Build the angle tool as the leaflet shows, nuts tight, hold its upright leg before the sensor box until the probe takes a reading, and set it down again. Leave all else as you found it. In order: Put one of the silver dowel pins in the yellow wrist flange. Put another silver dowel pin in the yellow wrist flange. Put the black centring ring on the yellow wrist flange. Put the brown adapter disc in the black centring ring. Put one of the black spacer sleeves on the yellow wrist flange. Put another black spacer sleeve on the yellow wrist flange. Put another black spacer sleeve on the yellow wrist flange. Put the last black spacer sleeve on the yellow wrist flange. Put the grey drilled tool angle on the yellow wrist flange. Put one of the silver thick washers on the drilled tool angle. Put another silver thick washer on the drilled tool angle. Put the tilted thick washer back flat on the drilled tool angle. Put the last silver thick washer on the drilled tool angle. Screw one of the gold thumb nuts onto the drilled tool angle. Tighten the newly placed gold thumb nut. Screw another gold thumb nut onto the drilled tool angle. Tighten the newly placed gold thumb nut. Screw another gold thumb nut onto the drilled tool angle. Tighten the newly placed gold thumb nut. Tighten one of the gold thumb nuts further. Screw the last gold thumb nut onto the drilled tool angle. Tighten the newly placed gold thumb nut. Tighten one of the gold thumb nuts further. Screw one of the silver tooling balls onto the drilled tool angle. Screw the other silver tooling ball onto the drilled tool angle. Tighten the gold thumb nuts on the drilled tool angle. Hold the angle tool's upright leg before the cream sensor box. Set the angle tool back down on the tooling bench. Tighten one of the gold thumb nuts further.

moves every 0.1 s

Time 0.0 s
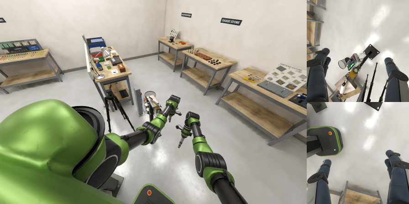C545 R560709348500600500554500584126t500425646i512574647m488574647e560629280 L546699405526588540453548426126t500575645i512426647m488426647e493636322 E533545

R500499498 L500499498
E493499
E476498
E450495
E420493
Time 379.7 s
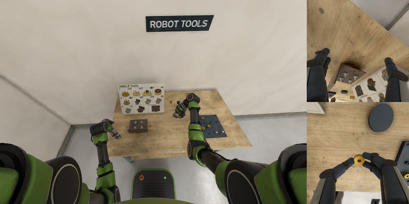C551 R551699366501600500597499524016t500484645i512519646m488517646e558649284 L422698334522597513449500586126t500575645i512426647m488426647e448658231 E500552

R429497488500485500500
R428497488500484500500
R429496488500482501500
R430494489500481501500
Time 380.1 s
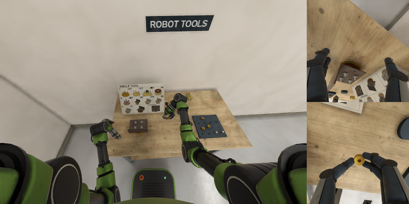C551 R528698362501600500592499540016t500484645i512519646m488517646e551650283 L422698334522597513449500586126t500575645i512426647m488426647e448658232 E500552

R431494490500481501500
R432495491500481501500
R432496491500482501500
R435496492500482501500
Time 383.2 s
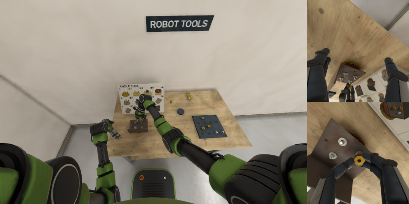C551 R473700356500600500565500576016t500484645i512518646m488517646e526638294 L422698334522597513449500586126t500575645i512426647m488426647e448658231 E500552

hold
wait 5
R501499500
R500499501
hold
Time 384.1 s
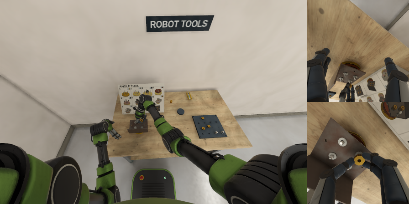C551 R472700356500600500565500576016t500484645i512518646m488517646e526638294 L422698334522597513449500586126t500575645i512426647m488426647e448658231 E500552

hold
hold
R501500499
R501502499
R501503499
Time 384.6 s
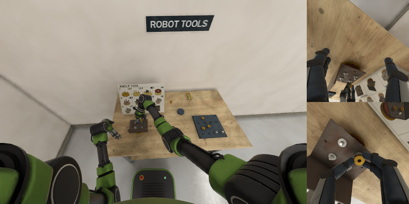C551 R472701357500600500565500576016t500484645i512518646m488517646e526638295 L422698334522597513449500586126t500575645i512426647m488426647e448658231 E500552

R501503499t500510497m500490496
hold
R501501499
hold
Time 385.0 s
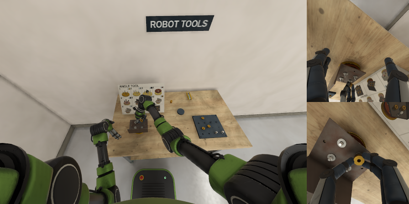C551 R472702357500600500565500576016t500484645i512518646m488516645e526638295 L422698334522597513449500586126t500575645i512426647m488426647e448658231 E500552

hold
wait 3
R501500499
R501501498t500511496m500492497
R501502498
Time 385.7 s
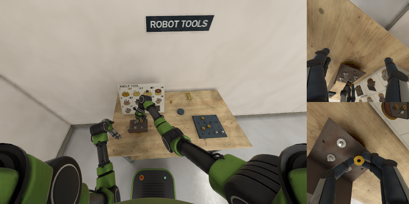C551 R472702357500600500565500576016t500484645i512518646m488516645e526638295 L422698334522597513449500586126t500575645i512426647m488426647e448658231 E500552

hold
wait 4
R500500499
R500501499
R500502499
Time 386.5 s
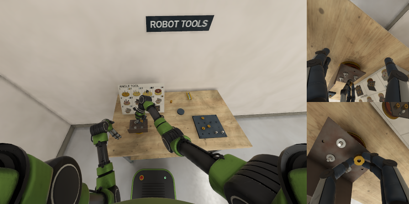C551 R472703357500600500565500576016t500484645i512518646m488516645e526638295 L422698334522597514449500586126t500575645i512426647m488426647e448658231 E500552

R500503499
hold
hold
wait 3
R500502499500502500500
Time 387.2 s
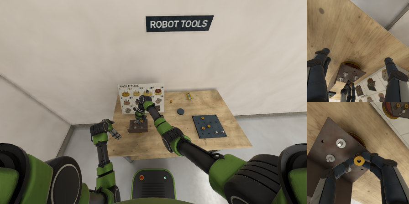C551 R472703357500600500565500576016t500484645i512518646m488516645e525638295 L422698334522597514449500586126t500575645i512426647m488426647e448658232 E500552

R500502499500506500500
R500502499500511500500
R500502500500515500500
R500502500500520500500
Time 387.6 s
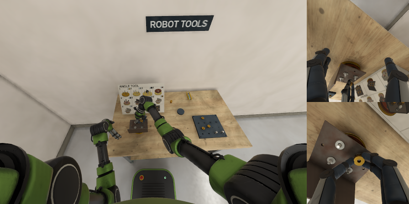C551 R472703357500600500573500569016t500484645i512518646m488516645e526639294 L422698334522597514449500586126t500575645i512426647m488426647e448658232 E500552

R500502499500523500500
R500501499500525500500
R500502499500526500500
R500501499500526501500
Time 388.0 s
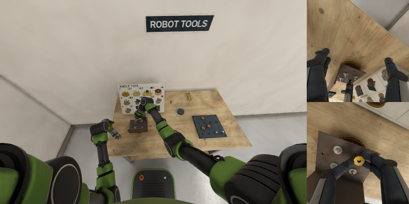C551 R472703357501600500588499547016t500484645i512518646m488516645e528642290 L422698334522597514449500586126t500575645i512426647m488426647e448658232 E500552

R500501499500527501500
R500501499500526501500
R500501499500526500500
R500501500500526500500
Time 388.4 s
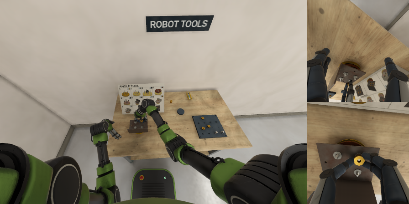C551 R472703357500600500597500524016t500484645i512518646m488516645e531645286 L422698334522597514449500586126t500575645i512426647m488426647e448658232 E500552

R500501500500527500500
R501501500500527500500
R501501500501527500500
R501501500501526500500
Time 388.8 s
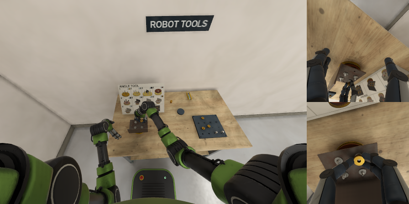C551 R472703357500600500600500492016t500484645i512518646m488516645e532648282 L422698334522597514449500586126t500575645i512426647m488426647e448658232 E500552

R501501500501526500500
R501501499500526500500
R502501500500526500500
R502501500500527500500
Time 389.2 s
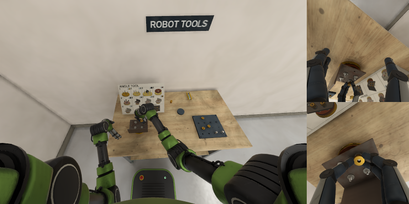C551 R472703358500600500595500468016t500484645i512518646m488516645e533650278 L422698334522597514449500586126t500575645i512426647m488426647e448658232 E500552

R502501500500526500500
R502501500501525500500
R502501500501522500500
R502502500501518500500
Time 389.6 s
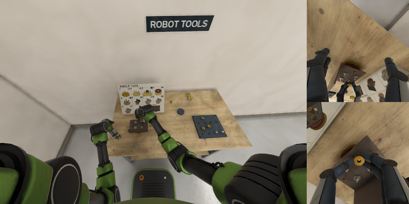C551 R472703358500600500582500442016t500484645i512518646m488516645e534651276 L422698334522597514449500586126t500575645i512426647m488426647e448658232 E500552

R502502500500514500500
hold
hold
hold
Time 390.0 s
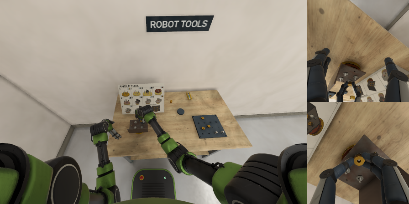C551 R472703358500600500576500435016t500484645i512518646m488516645e533651275 L422698335522597514449500586126t500575645i512426647m488426647e448658232 E500552

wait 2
Rt500506498i500495498m500496499
Rt500501500i500499500m500499500
Rt500498500i500501500m500501500
Rt500497500i500503500m500503500
Rt500496500i500504500m500504500
Rt500493500i500505500m500506500
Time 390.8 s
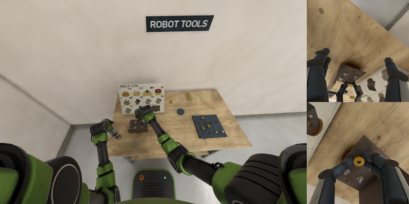C551 R472704358500600500576500435022t500481645i512521646m488520646e533651275 L422698334522597513449500586126t500575645i512426647m488426647e448658232 E500552

Ri500503501m500506501
Rm500502501
R501498498
R502498498
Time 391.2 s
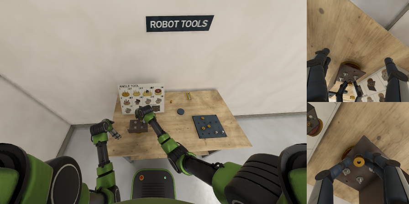C551 R472704358500600500576500435032t500475645i512524647m488524647e534651274 L422698334522597514449500586126t500575645i512426647m488426647e448658232 E500552

R502498498500498500500
R502499499500493500500
R501499499500486500500m500501500
R501499499500478500500
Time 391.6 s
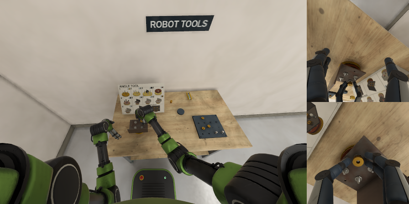C551 R473703358501600500578500437032t500475645i512524647m488523647e534651275 L422698334522597513449500586126t500575645i512426647m488426647e448658232 E500552

R500499499500469500500
R500500498500460500500
R500500498500454501500
R500499499500449501500
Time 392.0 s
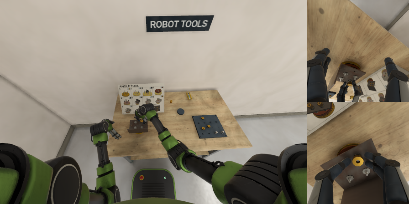C551 R472704357501600500596499473032t500475645i512524647m488524647e533649278 L422698334522597514449500586126t500575645i512426647m488426647e448658232 E500552

R501499499500447501500
R501499499500445501500
R501499498500445501500
R501499498499445500500
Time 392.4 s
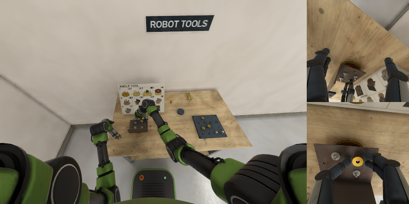C551 R473704357501600501595499531032t500475645i512524647m488524647e531645286 L422698334522597513449500586126t500575645i512426647m488426647e448658232 E500552

R500498498499446500500
R500498499499447500500
R500498498499451500500
R501498498499457500500
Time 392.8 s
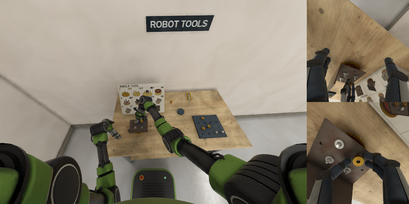C551 R473704357500600501567499574032t500475645i512524647m488524647e525637295 L422698334522597513449500586126t500575645i512426647m488426647e448658231 E500552

R501498498500465500500
R501498498500473500500
R501499499500482500500
hold
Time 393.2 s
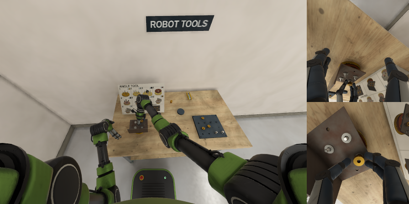C551 R473703357500600501535499594032t500475645i512524647m488524647e522633299 L422698334522597513449500586126t500575645i512426647m488426647e448658231 E500552

R501499499
hold
hold
hold
Rt500504500i500496500m500496500
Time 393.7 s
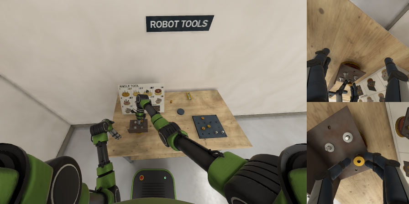C551 R473703357500600500530500596032t500475645i512524647m488524647e521632300 L422698334522597513449500586126t500575645i512426647m488426647e448658231 E500552

Rt500505500i500495500m500495500
Rt500505500i500495500m500495500
Rt500505500i500495500m500495500
Rt500505500i500495500m500495500
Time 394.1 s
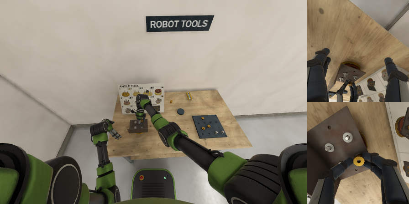C551 R473703357500600500530500596020t500481645i512519647m488518647e521632300 L422698334522597513449500586126t500575645i512426647m488426647e448658231 E500552

Rt500505500i500499500m500495500
Rt500502499i500497499m500498499
R501500498t500505498i500494498m500496498
R501501499t500507497i500492498m500494498
R501500499500503500500m500494498
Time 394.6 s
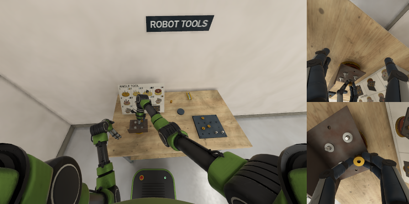C551 R473704357500600500530500595017t500483645i512518647m488517646e521632300 L422698334522597513449500586126t500575645i512426647m488426647e448658231 E500552

R501500499500507500500m500494498
R501499499500513500500
R501499499500519500500
R501500499500525500500t500507498i500493498
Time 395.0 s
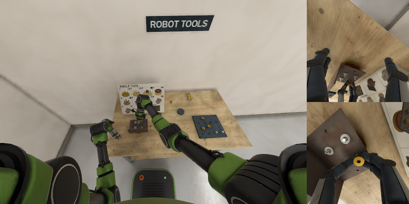C551 R472703357501600500543500590017t500483645i512517647m488517646e522633299 L422698334522597513449500586126t500575645i512426647m488426647e448658231 E500552

R501500500500530500500
R500500500500534501500
R500500500500536501500t500508497i500493497m500494498
R500500501500537501500t500510496i500492497m500493498
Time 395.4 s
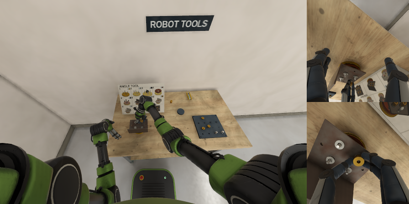C551 R472704357501600500569500573017t500483645i512517647m488516646e526638295 L422698334522597514449500586126t500575645i512426647m488426647e448658232 E500552

R500499501500537500500t500511496i500492497
R500499501501537500500
R500500501501537500500m500493498
R500500501501537501500t500510496
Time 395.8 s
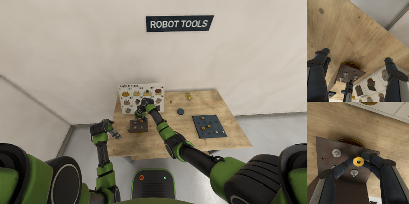C551 R472704358501600500594499535016t500483645i512517646m488516646e530643289 L422698334522597514449500586126t500575645i512426647m488426647e448658232 E500552

R501499501501537501500
R501499500501537501500
R501500500501537500500
R501500501501537500500
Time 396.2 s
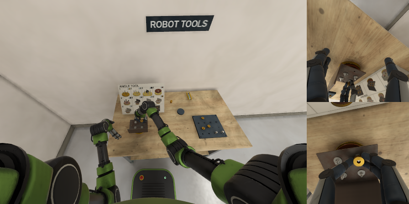C551 R472704358500600500600500500016t500483645i512517646m488516646e532647282 L422698334522597513449500586126t500575645i512426647m488426647e448658232 E500552

R501500501501537500500t500507498i500494498m500495498
R501500501501537500500t500508497m500494498
R501500501501535501500t500509497i500493498m500493498
R501500501501532501500t500510496i500492497
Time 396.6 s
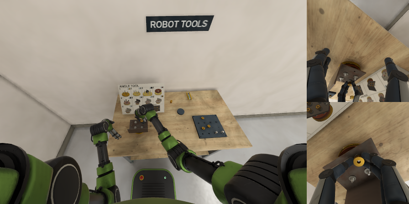C551 R472704358500600500590500457016t500483645i512517647m488517646e533650278 L422698334522597514449500586126t500575645i512426647m488426647e448658232 E500552

R502500501501528501500m500492497
R502500501500522500500
R501500501500516500500
R501500501500510500500
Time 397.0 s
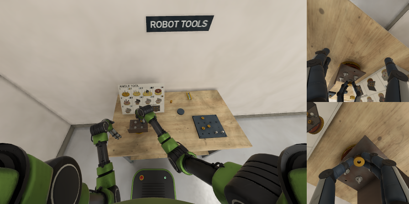C551 R472704358500600500578500438016t500484644i512517646m488517646e534651275 L422698335522597514449500586126t500575645i512426647m488426647e448658232 E500552

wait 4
Rt500507498i500493498m500493498
Rt500502499i500498499m500498499
R502499500t500499500i500501500m500501500
Rt500498500i500502500m500502500
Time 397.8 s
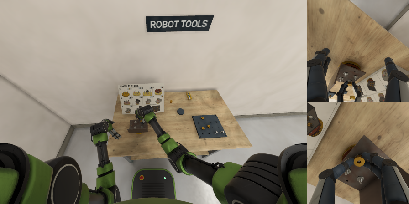C551 R472704358499600500575500434018t500483645i512518647m488518646e534651275 L422698335522597514449500586126t500575645i512426647m488426647e448658232 E500552

Rt500497500i500503500m500503500
R501500499500499499500t500496500i500504500m500503500
Rt500487501i500512500m500512500
Rt500480501i500519500m500520500
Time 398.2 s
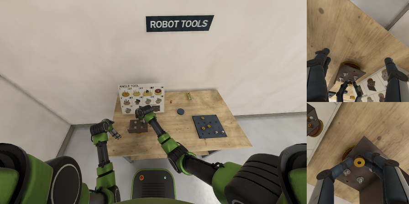C551 R472704358500600500575500434030t500477645i512524647m488524647e533651275 L422698334522597513449500586126t500575645i512426647m488426647e448658232 E500552

Rt500474501i500524500m500525500
Rt500472500i500527500m500526500
Rt500472500i500527500m500527500
Rt500473499i500528499m500527499
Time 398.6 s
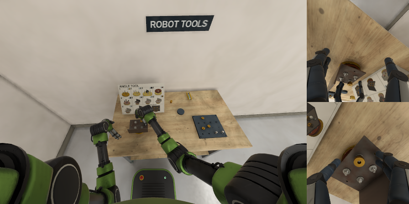C551 R472704358500600500576500435094t500444646i512555648m488555647e533651275 L422698334522597514449500586126t500575645i512426647m488426647e448658232 E500552

Rt500484500i500519499
Rt500490499m500510499
hold
hold
R501498499
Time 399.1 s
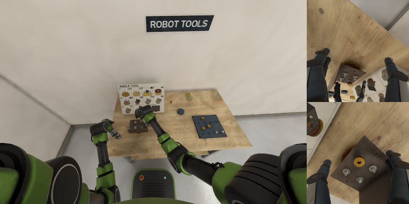C551 R472704358500600500576500435126t500425645i512574646m488574646e533651275 L422698334522597513449500586126t500575645i512426647m488426647e448658232 E500552

R501494499
R502489499500499500500
R504485497500497500500
R508484495500493500500
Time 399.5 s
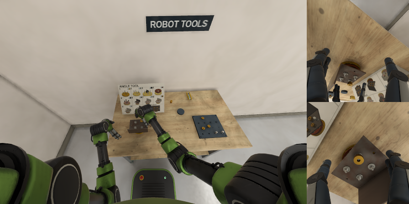C551 R473701358500600500577500436126t500425645i512574646m488574646e534651275 L422698334522597513449500586126t500575645i512426647m488426647e448658232 E500552

R515488492500488500500
R522492490500483500500
R526496489500480500500
R528498489500479500500
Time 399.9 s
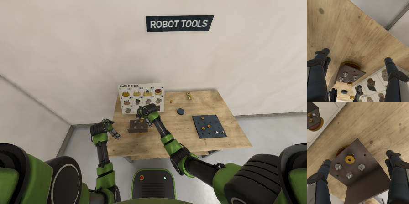C551 R479698355501600500587500450126t500425645i512574646m488574646e537652272 L422698334522597513449500586126t500575645i512426647m488426647e448658232 E500552

R526500491500481501500
R522502493500484500500
R517503494500488500500
R512503496500492500500
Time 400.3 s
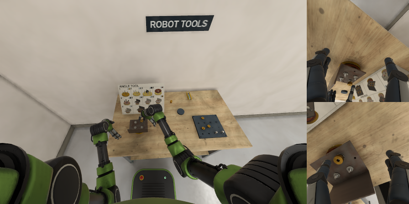C551 R486699353500600501594500466126t500425645i512574646m488574646e540654270 L422698334522597513449500586126t500575645i512426647m488426647e448658232 E500552

R508502497500495500500
R504501498
hold
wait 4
R501501499
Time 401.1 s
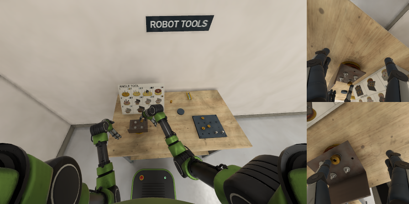C551 R487700353500600500595500469126t500425645i512574646m488574646e541654270 L422698334522597513449500586126t500575645i512426647m488426647e448658232 E500552

R501502499
R501503500
R501503500
R502503500
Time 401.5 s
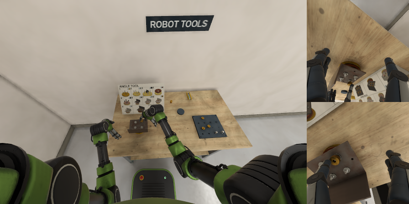C551 R487700353500600500595500469126t500425645i512574646m488574646e541654270 L422698334522597514449500586126t500575645i512426647m488426647e448658232 E500552

R502502500
R504502502
R505501504t500501501
R508501505
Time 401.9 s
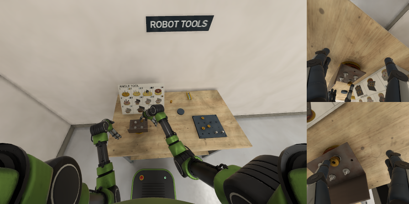C551 R488701354500600501595501469126t500423644i512574646m488574646e542654270 L422698334522597514449500586126t500575645i512426647m488426647e448658232 E500552

R510501504
R511501502t500504502
R512501500
R512501497t500505502 L501499499
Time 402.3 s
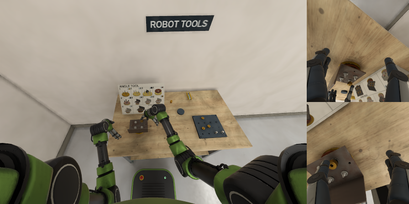C551 R491701355499600501595501469126t500422644i512574646m488574646e542654270 L422698334522597513449500586126t500575645i512426647m488426647e448658232 E500552

R512501494t500506502
R510501491t500506503
R508502489t500506503
R504502488t500506503
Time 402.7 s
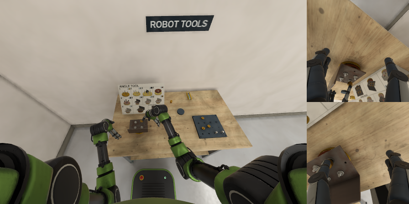C551 R494701353499600501595501469126t500423645i512574646m488574646e544655268 L422698334522597513449500586126t500575645i512426647m488426647e448658232 E500552

R501503487
R498502486t500507502
R496502487
R493502488
